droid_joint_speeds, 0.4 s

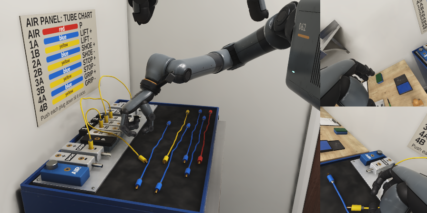R joints 25 58 -40 120 52 -56 44, 532 -123 70, -15 28 -95, 95 31 -6, 5, tips 17 31 108, 25 62 109, 6 43 75, -13 40 67. L joints 71 128 -44 114 -63 73 -164, 421 332 441, 0 0 -100, -100 0 0, 96, tips 17 13 122, 29 -106 123, 6 -107 125, -18 -107 121. Torso joints 796. Base. Camera 460 652 453, 1 -94 -35, -100 -1 0

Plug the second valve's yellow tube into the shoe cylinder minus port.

[-0.08, -0.10, -0.05, -0.20, 0.11, 0.18, -0.12, 0.94, 0.000, 0.000, 0.000, 0.000, 0.000, 0.000, 0.000, 0.000, 0.000, 0.000, 0.000, 0.000, 0.01, 0.02, -0.01, 0.01, 0.01, -0.01, -0.01, 0.00, 0.000, 0.000, 0.000, 0.000, 0.000, 0.000, 0.000, 0.000, 0.000, 0.000, 0.000, 0.000, 0.000, 0.000, 0.000, 0.000]
